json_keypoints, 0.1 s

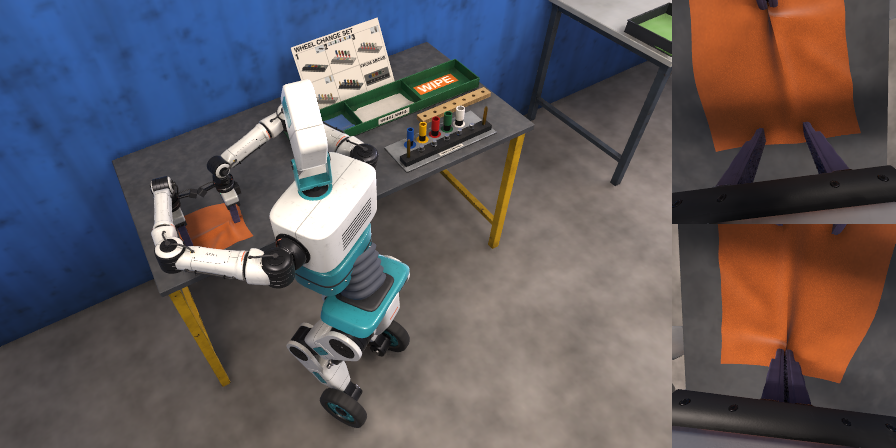R 463 2 834, 0 0 -100, 85 -53 0, 2. L 567 160 839, 0 0 -100, -85 53 -1, 62. Base. Camera -626 846 2264, 39 -52 -76, -85 -52 -8
{"right": {"points": [462.5, 1.8, 953.7, 453.3, 8.2, 833.7, 472.3, -3.8, 833.8]}, "left": {"points": [566.4, 160.5, 958.7, 532.0, 181.8, 838.4, 601.8, 138.5, 838.9]}, "base": [0.0, 0.0, 0.000]}

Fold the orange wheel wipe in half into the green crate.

{"right": {"points": [462.8, 1.2, 948.8, 454.3, 6.6, 828.8, 471.4, -4.1, 828.8]}, "left": {"points": [566.7, 160.4, 958.3, 530.0, 182.9, 838.1, 604.2, 137.1, 838.5]}}
